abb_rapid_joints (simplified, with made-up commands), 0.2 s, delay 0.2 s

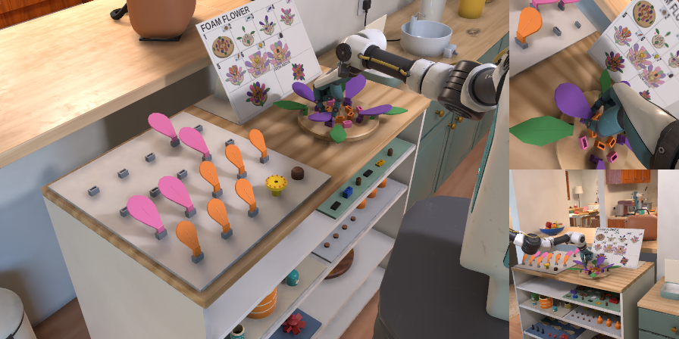R joints 20 53 62 56 -61 -17, 444 -644 66, -10 -2 -99, 99 -13 -10, 5, tips 16 32 124, 16 58 125, 7 45 62, -10 43 56, -22 42 51. Torso joints 397. Base. Camera 109 551 774, 34 -73 -59, -91 -41 -2
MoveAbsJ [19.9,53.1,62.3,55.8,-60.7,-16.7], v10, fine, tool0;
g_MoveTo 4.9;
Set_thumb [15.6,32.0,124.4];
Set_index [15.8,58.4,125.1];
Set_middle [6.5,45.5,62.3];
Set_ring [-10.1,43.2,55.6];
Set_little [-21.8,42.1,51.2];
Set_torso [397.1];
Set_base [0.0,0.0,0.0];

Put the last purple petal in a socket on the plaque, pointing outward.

MoveAbsJ [23.2,55.3,52.2,72.3,-59.0,-27.9], v400, fine, tool0;
g_MoveTo 0.0;
Set_thumb [16.1,43.9,121.0];
Set_index [17.3,48.1,122.5];
Set_middle [6.5,45.5,62.2];
Set_ring [-10.3,43.1,55.7];
Set_little [-21.0,41.7,51.2];
Set_base [-0.1,0.1,0.0];
